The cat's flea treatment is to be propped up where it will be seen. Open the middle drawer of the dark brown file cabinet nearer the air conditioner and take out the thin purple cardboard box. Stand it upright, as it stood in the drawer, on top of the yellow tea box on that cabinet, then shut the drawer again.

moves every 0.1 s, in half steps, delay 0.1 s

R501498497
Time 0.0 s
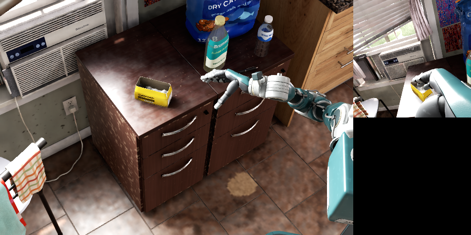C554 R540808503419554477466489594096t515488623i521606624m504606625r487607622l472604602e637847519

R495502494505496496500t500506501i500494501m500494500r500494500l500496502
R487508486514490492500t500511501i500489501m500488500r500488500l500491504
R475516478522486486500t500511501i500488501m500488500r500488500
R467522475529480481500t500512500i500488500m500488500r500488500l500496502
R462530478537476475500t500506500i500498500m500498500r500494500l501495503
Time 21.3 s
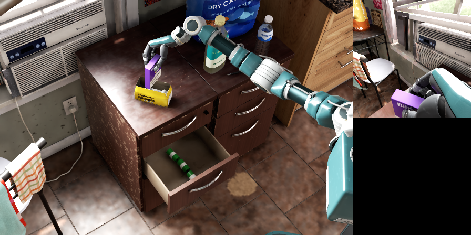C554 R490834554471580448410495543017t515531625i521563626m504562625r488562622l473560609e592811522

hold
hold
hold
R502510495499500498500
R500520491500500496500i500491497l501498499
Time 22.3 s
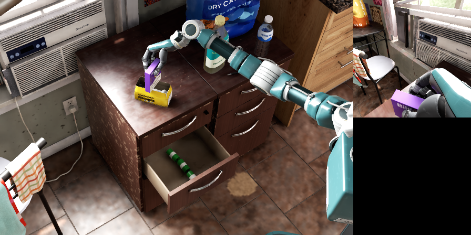C554 R490839553473581448410497543017t515530625i521562625m504562625r488561622l472559609e591813521

hold
hold
Rt499512497i500494499m500498500l500499500
Rt500504499i500498500m500499500r500499500l500499500
Rt500499500i500501500m500501500r500501500l500501500
Rt500499500r500502500
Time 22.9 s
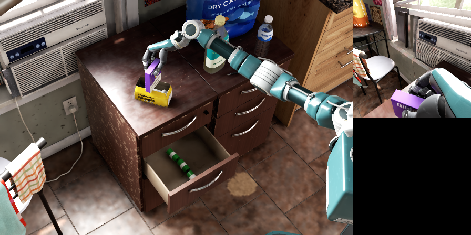C554 R490839553472581448410497543018t515529625i521563626m504562625r488561622l472559609e591812521

Rt499499500i500502500m500502500r500503500l500503500
Rt500498500i500502500m500503500r500503500l500503500
Rt500494500i500505500m500506500r500507500l500507500
Rt500490499i500510499m500511500r500510500l500514500
Rt500488499i500513499m500514500r500514500l500516500
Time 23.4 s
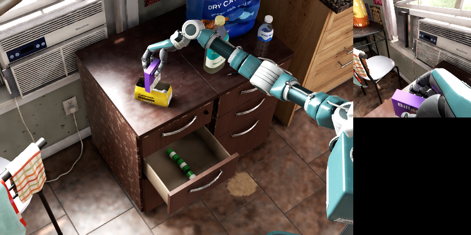C554 R490839553472581448410497543029t515524625i521568626m504568625r488568622l472566609e591812521

Rm500509500l500513500
hold
hold
R504494494
R505474496
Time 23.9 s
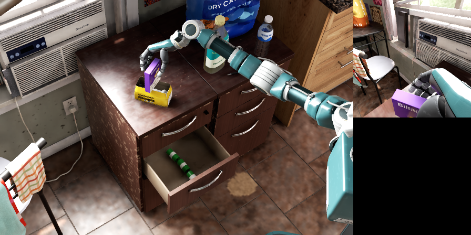C554 R490839553472581448410497543050t515514624i522579625m504579625r488580622l472581609e591812521

R503450497
R503430497
R507428492
R523446479503504501500
R537470461508506503500
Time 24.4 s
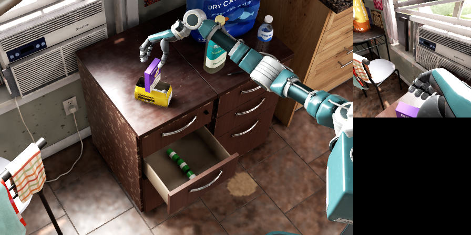C554 R490824552472581448410496543051t515514624i522579625m504579625r488580622l472582609e591808522

R549484452510506502500
R557490442510506502500
R567500430512508503500e594540530
R574518421519510498500
R572544420530512489500
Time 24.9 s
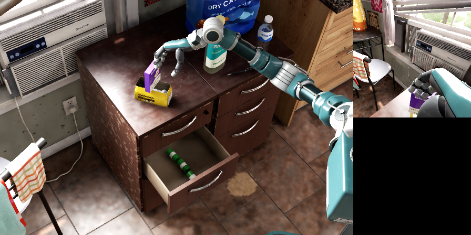C554 R505822538467585460413489549051t515514624i522579625m504579625r488580622l472582609e611821529

R563572421538514481500
R553594428539516474500
R546606436537520475500
R542610442530526480500
R543612444526528484500
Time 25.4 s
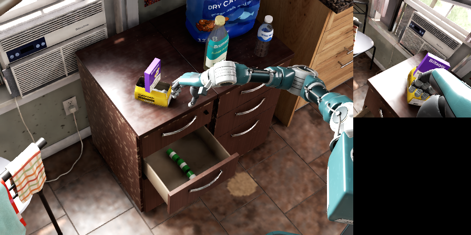C554 R520845520481598495420487558051t515514624i521579625m504579625r488580622l472582609e625827531

R544612445525530491500
R545614445523530498500
R547614444523528503500
R549612443523526507500
R551610442523522512500e520562447
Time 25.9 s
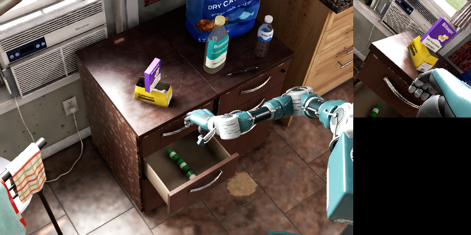C554 R532876507486597520437476574051t515514624i521579625m504579625r488580622l472582609e626843521

R552610444524518515500e524556446
R553610443526512519500e529554441
R555610442528506523500e532550440
R557608442528498525500e534544443
R558604443526490524500e531536447
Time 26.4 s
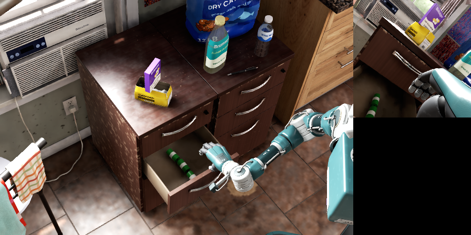C554 R545906493474586544453449572051t515514624i521579625m504579625r488580622l472582609e633858505

R557600446523482522500e530528454
R551592453520476520500e521522460
R536584468515478515500e510518463
R518572486510484509500e496516467
R504558500506492504500
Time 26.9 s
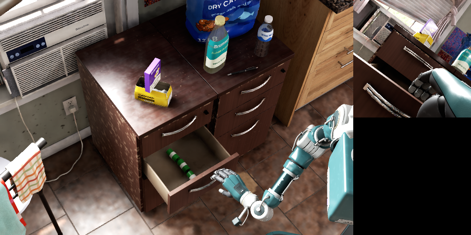C554 R557930483452571552453429552051t515514624i521579625m504579625r488580622l472582609e639866493

R497540508
R496520506
hold
hold
hold
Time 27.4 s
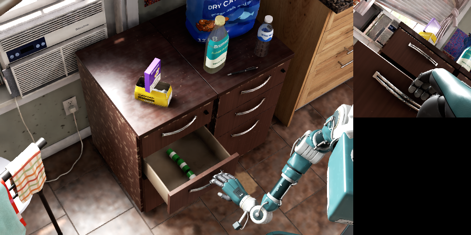C554 R557938484450569552452428550051t515514624i521579625m504579625r488580622l472582609e637868488

hold
R500500500
R498500501
hold
hold
R490500513500498500500
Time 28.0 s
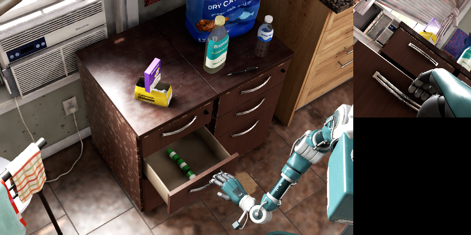C554 R556938484451569552452428550051t515514624i521579625m504579625r488580622l472582609e637868488

R480500529
R474500540
R473502543
R464500558
R456500568
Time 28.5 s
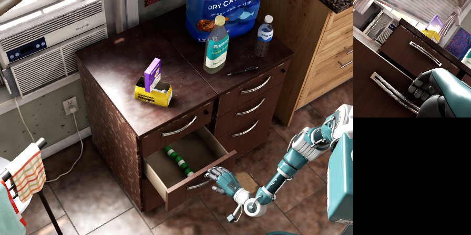C554 R550938492450569552452428550050t515514624i521579625m504578625r488580622l472582609e635867490

R451500577m500503500
R450500579m500503501
R450500579r499500500
R449500577m500503501
R453500571
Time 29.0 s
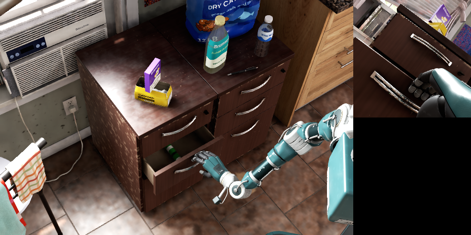C554 R537938512450569552452428550050t515514624i521579625m504579625r487580622l472582609e627864494

R459498564
R467498550m499502500
R476498539
R482498528
R484498523
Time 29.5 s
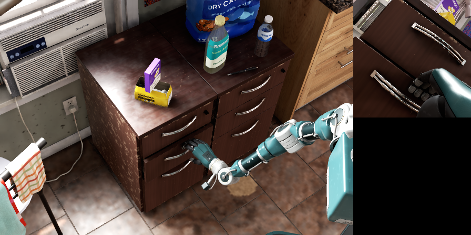C554 R528938527450570552452428550051t515514624i521579625m504579625r487580622l472582609e619861495

R485498520500498500500
R488498518
R491498510
Rm500504501r501501500
hold
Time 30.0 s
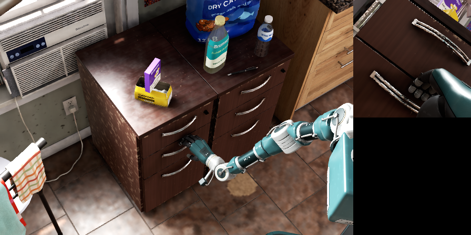C554 R526938530450569552452428550050t515514624i521579625m504577625r487579622l472582609e615860493

R498500505m500505501
R499498503t500498500i500503500m500508501r500504500l500503500
R507490490t500492500i500508500m500516500r500511500l500509500
R516478477t500487500i499513500m500523500r500517499l501510499e531492534
R530464460t500483500i499514500m500527498r500518499l501511497e544490544
R540458447t500483499i500514500m500520498r500514500l500511495e551492541
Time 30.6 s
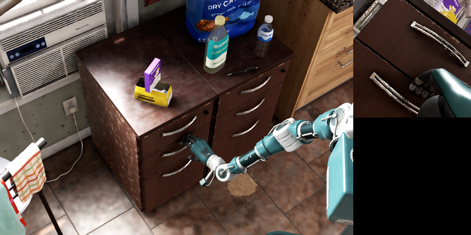C554 R527936528450569552452428550069t515506624i521588625m504592625r488590622l472591609e618860497

R543454439t500487499i500510500m500507500r500511500l499511495
R539454441500502500500m500499501l499507496
R535460447i500504499m500496501l499505497
R531468456
R524474465
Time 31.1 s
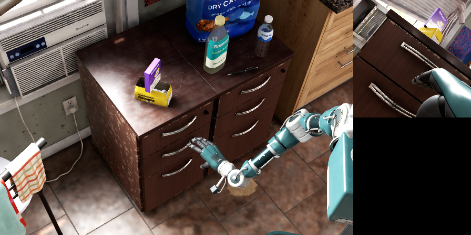C554 R537925514450570552452428550096t515488623i521604625m504607625r488607621l472603603e630858505

R517478475
R511488484l500499501
hold
Rl501500500
Rl500501500
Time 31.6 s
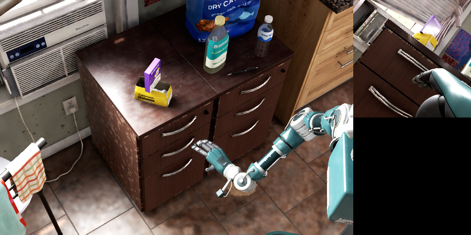C554 R540920508450569552452428550096t515488623i521606624m504606625r488607621l472604602e634858506

hold
hold
hold
hold
hold
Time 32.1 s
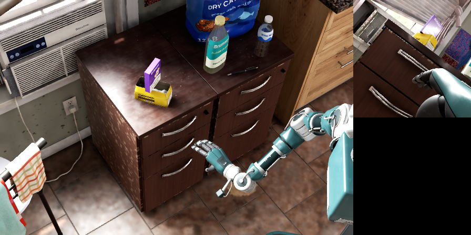C554 R540921508450569552452428550096t515488623i521606624m504606625r488607621l472605602e634858506

hold
hold
hold
hold
hold
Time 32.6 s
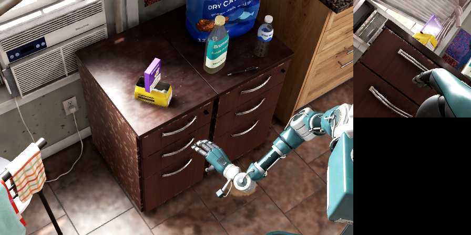C554 R540921508450569552452428550096t515488623i521606624m504606625r488607621l472605602e634858506

done
